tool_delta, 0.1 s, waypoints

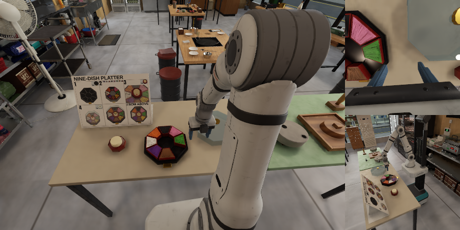R 130 590 447, 0 100 0, 99 0 14, 74. Base. Camera 1486, 0 70 71, 100 0 0

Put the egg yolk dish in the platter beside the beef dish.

R483548500500500496500 B500500500
